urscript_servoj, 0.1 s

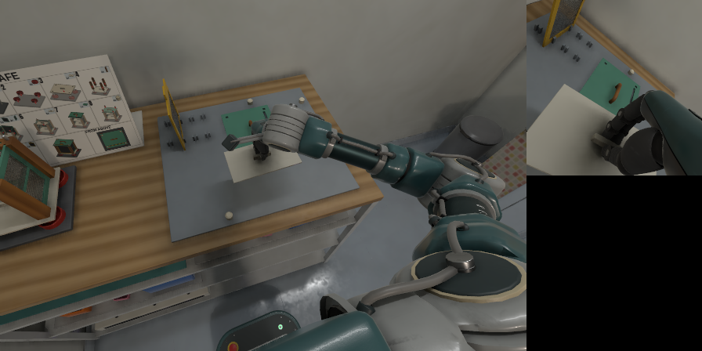R joints 35 51 -48 121 29 -81 58, 505 -171 175, 0 0 -100, 100 -8 0, 2, tips 15 38 124, 24 55 126, 7 56 125, -10 42 56, -22 42 51. Torso joints 847. Base. Head -21 57. Camera 119 -29 705, 51 -19 -84, -35 -94 0
servoj([0.6087, 0.8973, -0.8351, 2.1106, 0.5028, -1.4086, 1.0184])
rq_move(249)
set_thumb([0.015, 0.038, 0.124])
set_index([0.024, 0.055, 0.126])
set_middle([0.007, 0.056, 0.125])
set_ring([-0.010, 0.042, 0.056])
set_little([-0.022, 0.042, 0.051])
set_torso([0.847])
set_base([0.000, 0.000, 0.0000])
set_head([-0.3617, 0.9959])

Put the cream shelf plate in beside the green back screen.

servoj([0.7248, 0.8288, -0.8403, 2.1107, 0.5475, -1.5468, 1.0313])
rq_move(255)
set_thumb([0.018, 0.063, 0.114])
set_index([0.021, 0.041, 0.120])
set_middle([0.005, 0.045, 0.119])
